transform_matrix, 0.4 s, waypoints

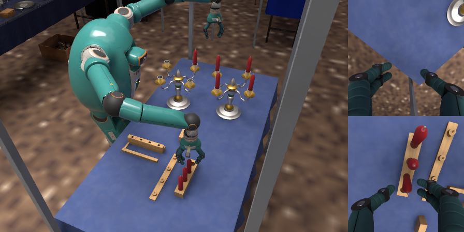R 481 -475 868, 0 0 -100, -100 0 0, 46, tips 0 -32 145, 12 31 147, -12 31 146. L 533 393 1048, 0 0 -100, -92 -39 0, 60, tips 0 39 145, 12 -38 147, -12 -38 147. Base. Camera 550 -1329 1883, -12 74 -66, 99 14 -2
right matrix: 0.004 -1.000 -0.002 0.481 -1.000 -0.004 -0.001 -0.475 0.001 0.002 -1.000 0.868; gripper: 0.046; thumb: 0.000 -0.032 0.145; index: 0.012 0.031 0.147; middle: -0.012 0.031 0.146
left matrix: 0.393 -0.920 0.001 0.533 -0.920 -0.393 -0.002 0.393 0.002 0.000 -1.000 1.048; gripper: 0.060; thumb: 0.000 0.039 0.145; index: 0.012 -0.038 0.147; middle: -0.012 -0.038 0.147
base: 0.000 0.000 0.000

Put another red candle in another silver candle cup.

right matrix: 0.004 -1.000 0.000 0.481 -1.000 -0.004 -0.002 -0.477 0.002 0.000 -1.000 0.838
left matrix: 0.393 -0.920 0.001 0.532 -0.920 -0.393 -0.002 0.393 0.003 0.000 -1.000 1.048
